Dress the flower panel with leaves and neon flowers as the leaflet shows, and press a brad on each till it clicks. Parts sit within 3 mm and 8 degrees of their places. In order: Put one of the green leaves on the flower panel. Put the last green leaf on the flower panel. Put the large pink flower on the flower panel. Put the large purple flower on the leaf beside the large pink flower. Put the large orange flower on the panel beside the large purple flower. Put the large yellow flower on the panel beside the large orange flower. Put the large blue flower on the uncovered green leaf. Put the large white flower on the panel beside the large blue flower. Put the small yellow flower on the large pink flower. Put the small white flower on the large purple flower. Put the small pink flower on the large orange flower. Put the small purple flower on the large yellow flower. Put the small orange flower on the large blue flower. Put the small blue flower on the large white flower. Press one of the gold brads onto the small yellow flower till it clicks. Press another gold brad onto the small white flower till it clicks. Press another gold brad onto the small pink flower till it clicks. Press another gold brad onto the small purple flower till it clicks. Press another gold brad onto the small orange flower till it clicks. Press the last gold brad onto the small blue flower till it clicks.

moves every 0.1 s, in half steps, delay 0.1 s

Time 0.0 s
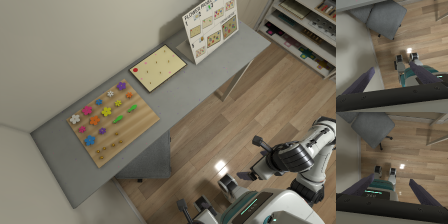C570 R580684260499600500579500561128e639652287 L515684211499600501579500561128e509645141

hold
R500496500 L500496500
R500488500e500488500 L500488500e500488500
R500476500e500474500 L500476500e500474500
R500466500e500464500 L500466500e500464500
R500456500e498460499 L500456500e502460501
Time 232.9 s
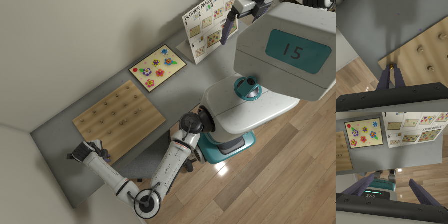C570 R567640384499600500590500543128e631608400 L416728270500600500473500596014e478660227

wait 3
L500482500e500506500
L502462505
L511452524500506500500
L522456551498512499500
L531472576498514499500
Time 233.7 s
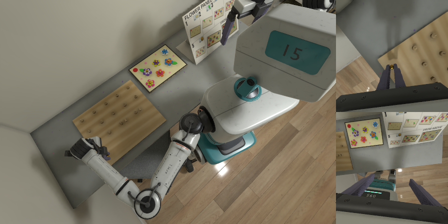C570 R567640384500600500590500543128e631608399 L417720273499600500476500597014e477660227

L539488592500514500500
L543496598503514499500e464508524
L542498600503514499500
L541500600501514498500
L543502598501514498500
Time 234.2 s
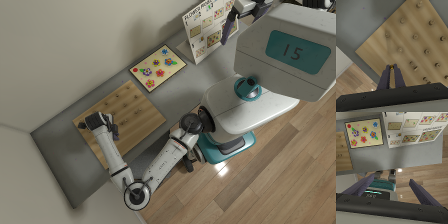C570 R567640384499600500590500543128e631608400 L429717301499600499490501599014e465659236

L543502598500514500500
L542500600502514501500
L542500600503514499500
L541500600503514499500
L541500600500514500500
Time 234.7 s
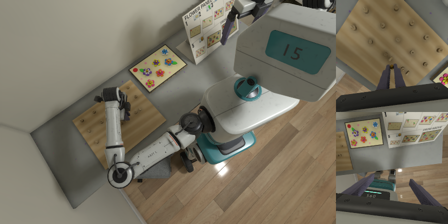C570 R567640384499600500590500543128e631608400 L440717326499600500502500600014e453660250

L541498600500514500500
L541500598501514498500
L542500600503514499500
L542500600502514501500e475510607
L542500600502514501500e485504609
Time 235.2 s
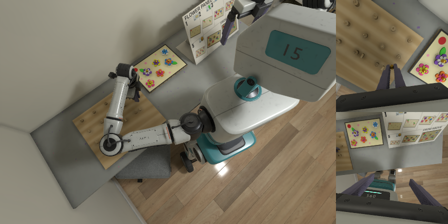C570 R567640384500600500590500543128e631608400 L451717353500600499515501599014e441665277

L541500598502514501500
L541500598502514501500
L541500600502516501500
L542502600503516499500
L542502600503514499500
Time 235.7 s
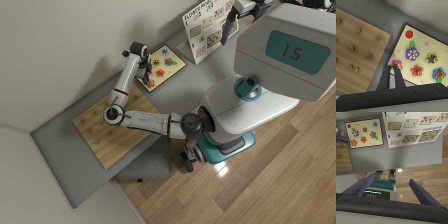C570 R567640384500600500590500543128e631608399 L464717382499600499530501595014e441666313

L541500600502514501500
L541498600502514501500
L540498601502514501500
L540500601502514501500
L540500601502514501500
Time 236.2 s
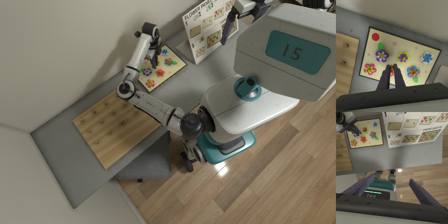C570 R567640384500600500590500543128e631608399 L474717407500600499541501591014e450666335

L541500600504514502500
L539500599504514502500
L536502591502514501500
L529508580502514501500
L520514556504510502500
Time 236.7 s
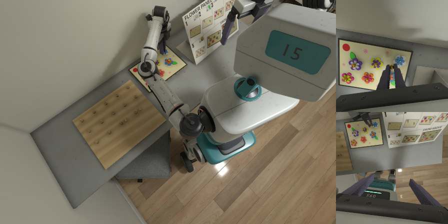C570 R567640384500600500590500543128e631608399 L486718432500600498553502585014e472662358

L510516532504506502500
L501514513
L498512506
hold
hold
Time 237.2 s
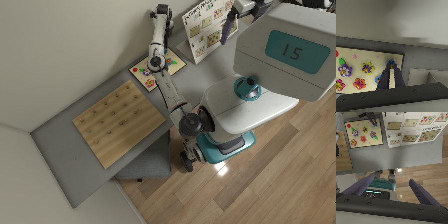C570 R567640384500600500590500543128e631608399 L488721439499600500556501583014e483662364

hold
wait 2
L500504500
L500506500
L498508499
L498506499
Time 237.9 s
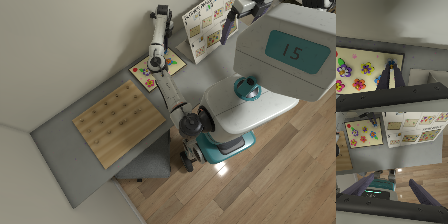C570 R567640384499600500590500543128e631608400 L488722439499600500556501583014e482662364

L500506500
L502506501
L502508501
L500506500
hold
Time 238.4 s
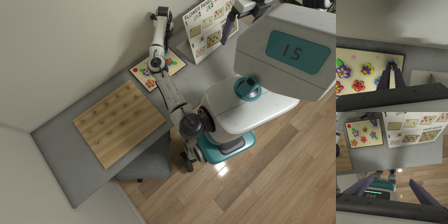C570 R567640384499600500590500543128e631608400 L488724439499600500556501583014e482663364

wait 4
L500506500
L500510500
L500514500
L500518500
L500518500
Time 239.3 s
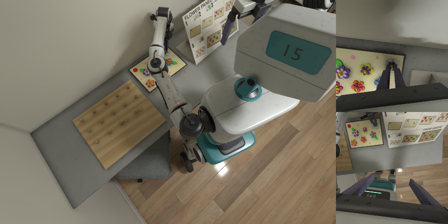C570 R567640384499600500590500543128e631608400 L488724439499600500556500583014e482664364

hold
L500510500
L500504500
hold
hold
hold
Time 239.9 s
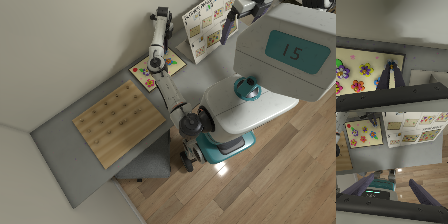C570 R567640384499600500590500543128e631608400 L488724439499600500556500583014e482664364

L500502500501502498509
hold
L500502500500500500500
hold
hold
L500502500498500499509
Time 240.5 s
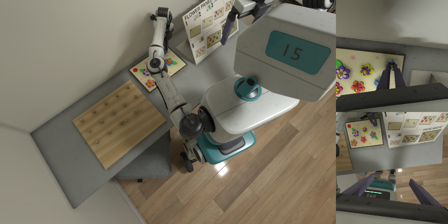C570 R567640384499600500590500543128e631608400 L488724439499600501556500583014e482664364

L500502500500500500509
L500502500500500500509
hold
L500502500500500500509
hold
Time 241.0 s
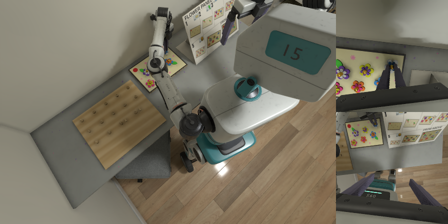C570 R567640384499600500590500543128e631608400 L488724439499600500556500583015e482664364

hold
L500500500
L500498500
L500496500
hold
L500494500
hold
L500494500
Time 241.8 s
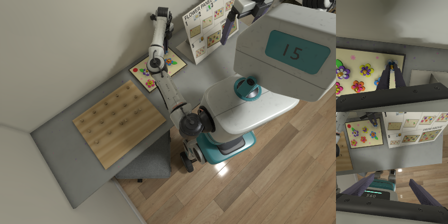C570 R567640384499600500590500543128e631608400 L488724439499600500556500583015e482663364

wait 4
L500498500500500500514
L500498500500500500511
hold
hold
hold
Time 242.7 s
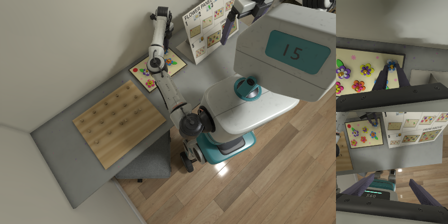C570 R567640384499600500590500543128e631608400 L488723439499600500556500583028e482663364

hold
hold
hold
L500486500500500500534
L501470498500500500540
L502454496500500500540
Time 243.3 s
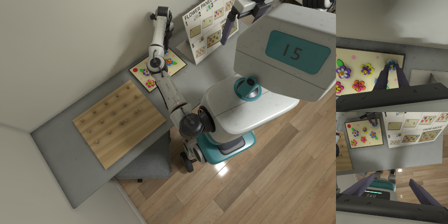C570 R567640384499600500590500543128e631608400 L488723439499600500556500583026e482663364

L501446492500500500540
L503442484500500500537
L504446476
L506452466
L509456458
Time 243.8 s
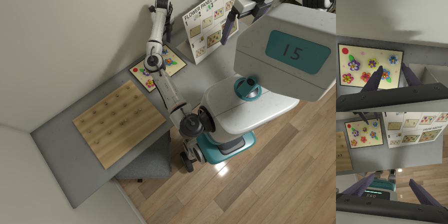C570 R567640384499600500590500543128e631608400 L488709435499600501557500582066e479656362

L511460448
L512464440e455474464
L514466430e449456450
L513472427e453452446
L509486452e473466465
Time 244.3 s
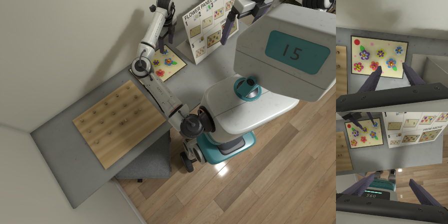C570 R567640384499600500590500543128e631608400 L492697418498600501557500582075e464647349

L503496482e492488488
hold
hold
hold
hold
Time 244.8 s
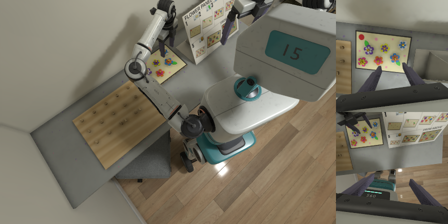C570 R567640384499600500590500543128e631608399 L492696414499600501556500583075e462645347

hold
hold
hold
hold
hold
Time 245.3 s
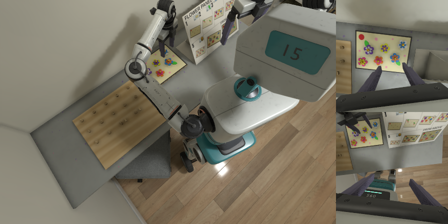C570 R567640384499600500590500543128e631608399 L492696414499600500556500583075e463646347

hold
hold
hold
hold
hold
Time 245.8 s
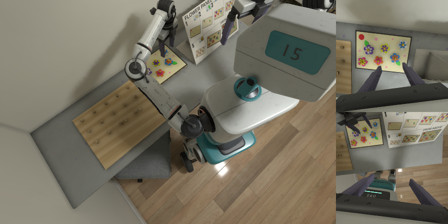C570 R567640384499600500590500543128e631608399 L492696414499600500556500583075e463646347

done
